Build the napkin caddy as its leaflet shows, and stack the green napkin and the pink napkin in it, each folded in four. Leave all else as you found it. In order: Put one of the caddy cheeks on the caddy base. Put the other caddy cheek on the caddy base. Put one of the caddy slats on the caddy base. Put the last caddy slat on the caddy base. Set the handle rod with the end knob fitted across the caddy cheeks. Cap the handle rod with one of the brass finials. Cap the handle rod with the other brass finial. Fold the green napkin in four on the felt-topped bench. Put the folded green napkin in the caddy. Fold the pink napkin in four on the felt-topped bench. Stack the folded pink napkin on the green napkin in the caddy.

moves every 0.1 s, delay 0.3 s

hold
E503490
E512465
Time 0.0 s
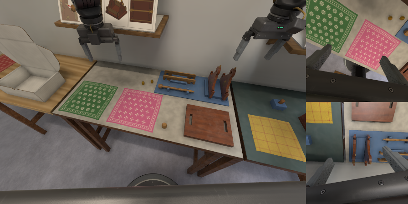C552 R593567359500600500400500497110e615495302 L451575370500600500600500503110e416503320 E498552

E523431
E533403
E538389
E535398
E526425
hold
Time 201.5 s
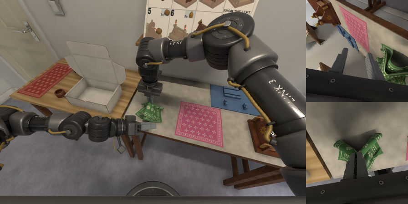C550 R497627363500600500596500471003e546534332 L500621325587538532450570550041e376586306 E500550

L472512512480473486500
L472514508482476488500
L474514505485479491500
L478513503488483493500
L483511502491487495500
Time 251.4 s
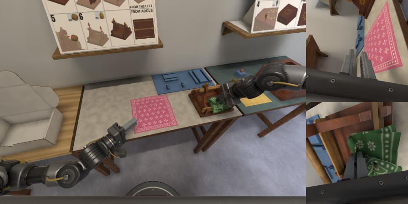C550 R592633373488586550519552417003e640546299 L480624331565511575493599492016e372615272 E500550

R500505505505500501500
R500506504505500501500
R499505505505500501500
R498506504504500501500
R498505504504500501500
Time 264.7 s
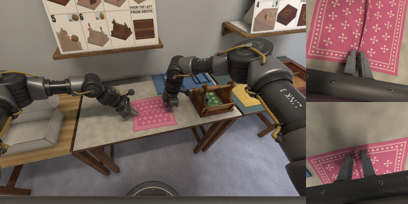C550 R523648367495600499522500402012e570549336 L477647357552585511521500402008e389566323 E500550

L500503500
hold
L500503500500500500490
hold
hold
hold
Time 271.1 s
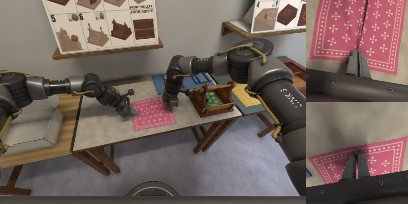C550 R523648366495600499522500402007e570549336 L477647357552585511521500402002e389565323 E500550

R501486499 L500487500e500488502
R501484499 L500485500
R500485499 L500485500
R500486500 L500486500
R500489499 L499488499
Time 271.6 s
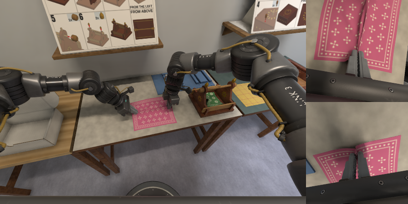C550 R523643366495600499522500402006e571545335 L477641357552585511521500402002e388561323 E500550

R500493500
L500497500
hold
hold
hold
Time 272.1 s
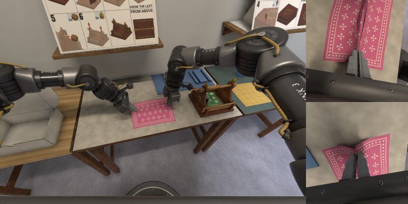C550 R523638366495600499522500402006e572542335 L477637357552585511521500402002e388558323 E500550

R500496498 L500495499
R500491497 L500490497
R501482494e505484498 L501482493
R502475491e507480497 L502477490
R503469489e509477496 L502472489
R504470488e511478495 L502472488
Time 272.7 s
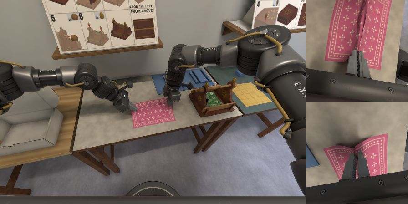C550 R523636366495600499522500402006e572541335 L477634356552585511521500402002e387557323 E500550

R504472487 L503473486
R504476484 L505476482
R506482476 L506481476
R508490469499500500490 L508488470
R510496465 L509494466
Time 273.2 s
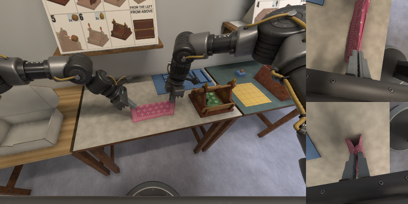C550 R524622360495600499522500402006e577531333 L478622350552585512522500402002e385549322 E500550

R511500464 L510498464
R510503464 L509501465e508497504
R509505465 L508503464e509498505
R508507467 L507506466e511500506
R507508469500500500500e507501498 L507509468
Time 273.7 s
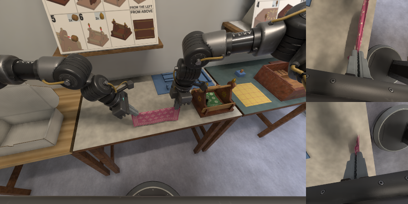C550 R529619342495600499522500402002e588528330 L483617333552585512522500402002e386546323 E500550

R505512474 L507512473
R504514480 L505513478
R502518489 L503517487
R500519499 L500519497
R497516510 L498517507
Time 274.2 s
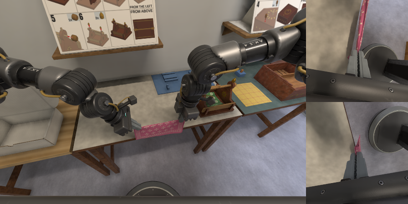C550 R532622329495600499522500402002e591528329 L486621319552585512521500402002e391547325 E500550

R496511517 L496513515
R495507521 L496509521
R495505523 L495507524
R494505524 L494505527
R494506524 L493505526
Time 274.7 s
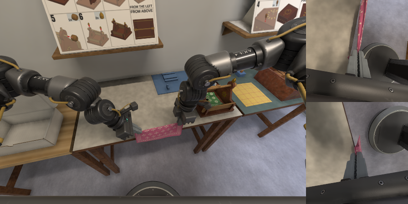C550 R532630332495600498522500402002e590535331 L485629321552585511521500402002e391555325 E500550

R494507523 L493506525
R494507522 L494506525
R494507520 L495507523
R494508519 L497508521e500502500
R495509518 L497509518e503502501
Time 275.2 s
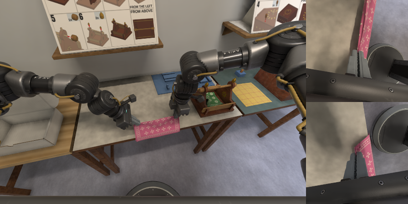C550 R529633344495600498522499402002e586538332 L482632334552585511521500402002e387558323 E500550

R495509518 L497510518
R495510518 L496510517
R496510519e488503502 L495510517
R497510519e487504502 L495509517
R496510519 L495509517
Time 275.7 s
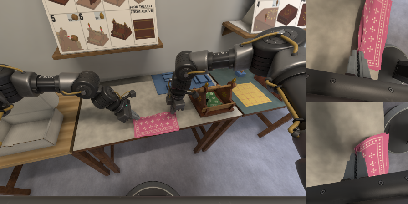C550 R525638354495600499522500402002e580542334 L480637345552585511521500402002e387560322 E500550

R496510518 L495509517
R496510518 L494511517
R497508515 L495509515
R497506510 L497507512
R498503506 L499504506
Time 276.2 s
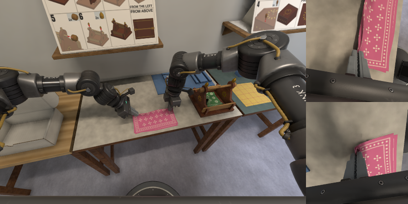C550 R524642362495600498522500402002e574544335 L478641352552585511521500402002e387562323 E500550

hold
R500500500
hold
hold
R500500500500500500514 L500500501500500500514
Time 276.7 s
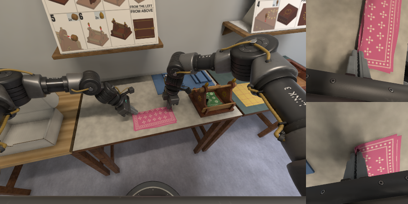C550 R523645366495600499522500402002e571547335 L477643356552585511521500402002e388564323 E500550

R500500500500500500513 L500499500500500500513
hold
hold
L500500500
hold
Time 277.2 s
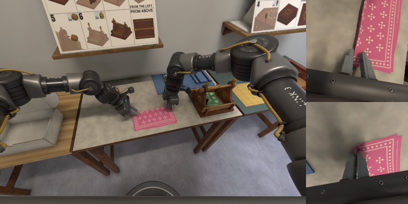C550 R523645366495600499522500402016e571547335 L477643356552585511521500402015e388564323 E500550

R500499500500500500515 L501500500500500500515
L501500500
L500500500
hold
hold
hold
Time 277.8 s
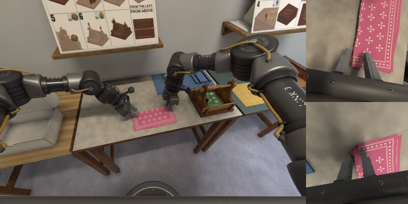C550 R523644366495600499522500402030e571547335 L477643356552585511521500402030e388564323 E500550

R500500500500500500505 L500500500500500500505
hold
hold
hold
R500499499 L499498500
R500496499 L497495500
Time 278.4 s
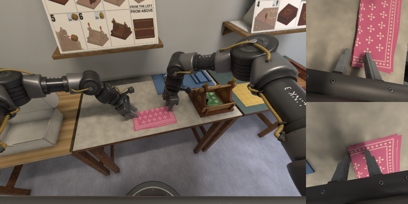C550 R523644366495600499522500402035e571547335 L477643356552585511521500402035e388564323 E500550

R500491500 L495490500
R499487501 L494486499
R499485501 L493484498
R499484500 L493484497e493487497
R498484500 L494485498e495488498
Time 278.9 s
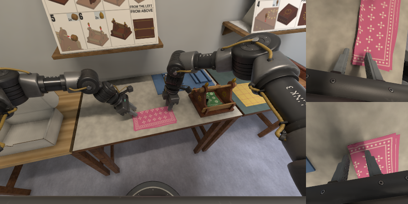C550 R523642366495600499522500402035e571545335 L475640356552585511521500402035e387562322 E500550

R498486499 L495488498e494490497
R499492499 L496493499
hold
R500499500
hold
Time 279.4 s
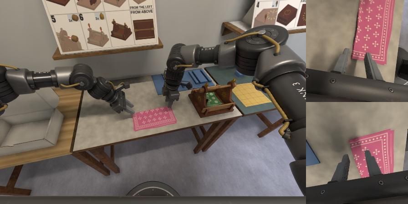C550 R522635366495600499522500402035e571541335 L472634356552585512521500402035e383557321 E500550

hold
R499500500500498500500 L501499499499498499500
R498500499500496500503 L501498497499497498505
R497499499500493500500 L503496495498494496500
R496499499500489500506 L505494493497492494500
R494500499501485500500 L507493490496488491500
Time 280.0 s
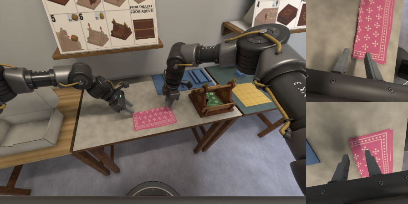C550 R522635366495600499523500403035e571540335 L473634355552584512523499403035e383557320 E500550

R493501499501483500503 L508493488495486490503
R492501499501482499500 L510493487494485489500
R492501499501481499503 L510492489494485489500
R491502499500480500500 L510492489495485488500
R492502499500480500503 L509493489495484488505
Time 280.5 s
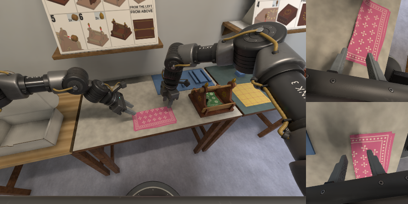C550 R519635366495600498542500409044e568540335 L475631351559579516537491408043e378561317 E500550

R492501499501481500500 L508493488494485488500
R492501499501481500504e488494499 L508493489494485489503e491512490
R492501499501481499500 L509493489495485489500e493512491
R491501499501481499503 L509493489495484489500e496513492
R492501499501481500500 L508493488494484488500
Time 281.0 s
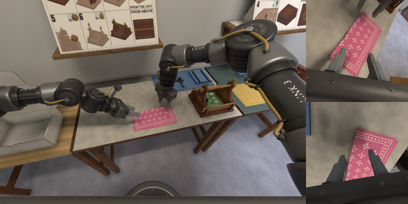C550 R515636365497600498570501428050e563538335 L480627346568568526557473422048e373568311 E500550

R492501499500481500503 L508492488494485488505
R493501499500481500500 L509493489495485489500
R491501499501480500503 L509493489495485489500
R491500499501480500500 L509493489495485489500
R491500499501481499504 L508492489495485488505
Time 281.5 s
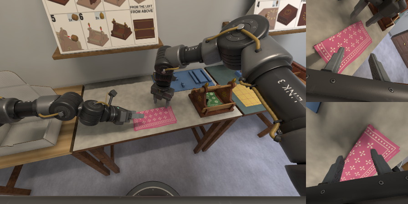C550 R511637365498600498591501458060e555536334 L484623340572557540568452445056e371576306 E500550

R491500499501481500500 L507493490495485489500
R491501499500481500500e492502499 L506496492495485490500
R492502499500482500500e493505500 L506499495495486490500
R493503498500484499503e494507500 L507503497495487490503
R493505499501487500500e494507500 L506504498496488490500
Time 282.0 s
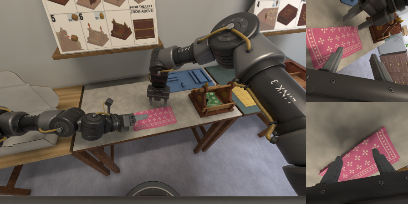C550 R507637365499600499599501487067e551535333 L488620335570549552569436466061e372586303 E500550

R492508498501489500500e494509500 L505504498496487491500
R491512497501490500500e492511500 L505504498496487491500
R490515497500491500500e491515500 L505505498496487491503
R491514498500493500500e492515500 L505505499496487491500
R494511498500495500500e495513500 L505505499496487491500e544556447
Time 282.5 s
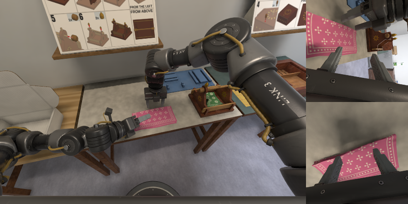C550 R502639364500600500599500515070e547539333 L491621333563542565562422490064e381611290 E500550

R497505499e498507500 L505505499496487490500
L505506499496486491503
L504506500496486491500
L504505499496486491500
L504505499497487491500
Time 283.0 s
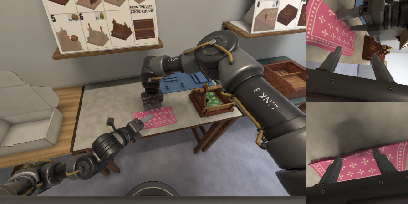C550 R499645363500600500597500525070e544544333 L493624332555539574549413509070e402636265 E500550

L504506498496486491504
L504505499496486491500
L505505498496487491500e546502470
L505505499497488492500e537499478
L504504499497489493500e532498482
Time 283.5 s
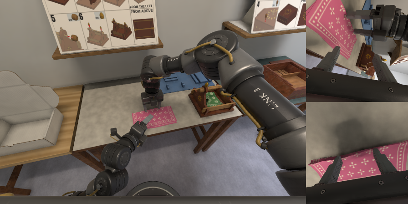C550 R499644363500600500597500525070e544544333 L495627331545537581533408524074e424645246 E500550

L502503499497492495500e525498486
L502501499498495497500
L501500499
L500500500500499499500
hold
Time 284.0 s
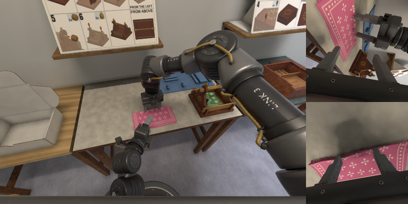C550 R499645363500600500597500525070e544544333 L497629330533538587514407535074e443645234 E500550

hold
hold
R501503499
R501506499
R500508498
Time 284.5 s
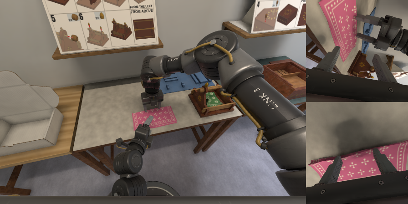C550 R499645363500600500597500525070e544544333 L497629330532537587513407535074e444645233 E500550

R499507498
R500507499
R500507499
hold
hold
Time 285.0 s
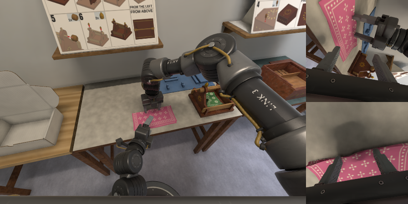C550 R499647363500600500597500525070e544546333 L497629330532537587513407535074e443645234 E500550

R501502501500500500493 L500500500
hold
hold
hold
R501502500500500500495
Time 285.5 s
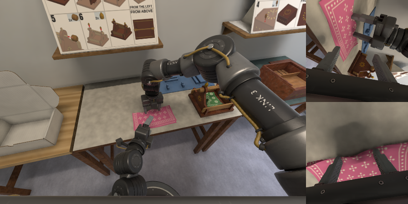C550 R499648363500600500597500525063e544547334 L497629330532537587513407535074e443645234 E500550

hold
hold
hold
R500502500500500499495
hold
hold
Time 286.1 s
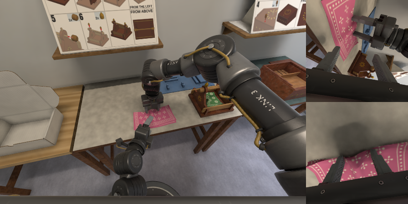C550 R499648363500600500597500525059e544547333 L497629330532537587513407535074e443645234 E500550

hold
R501502500500500500495
hold
hold
hold
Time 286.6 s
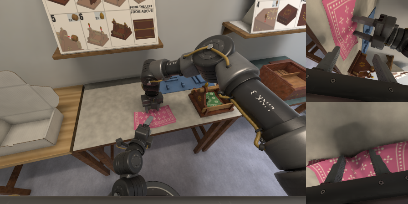C550 R499648363500600500597500525054e544547333 L497629330532537587513407535074e443645234 E500550

R501502500500500500494
hold
hold
hold
R500502500500500499495
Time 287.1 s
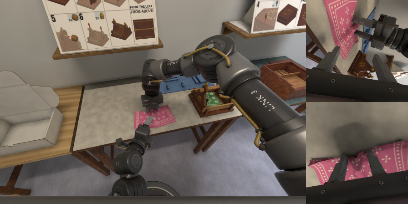C550 R499648363500600500597500525044e544547334 L497629330532537587513407535074e443645234 E500550

hold
hold
hold
R501502500499500500495
hold
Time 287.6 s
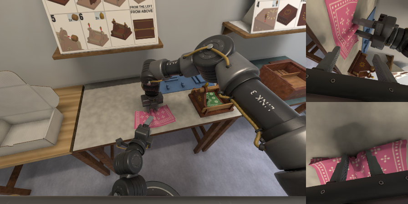C550 R499648363500600500597500525039e544547333 L497629330532537587513407535074e443645234 E500550

hold
hold
R501502500500500500494
hold
hold
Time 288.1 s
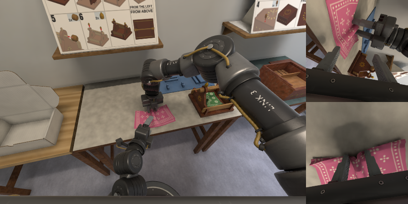C550 R499648363500600500597500525034e544547333 L497629330532537587513407535074e443645234 E500550

hold
R500502499500500500495
hold
hold
hold
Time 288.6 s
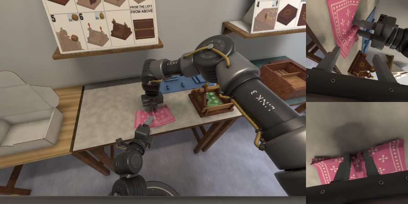C550 R499648363500600500597500525024e544547333 L497629330532537587513407535074e443645234 E500550

R500502500500500499494
hold
hold
R501502500
R501502500500500500495
hold
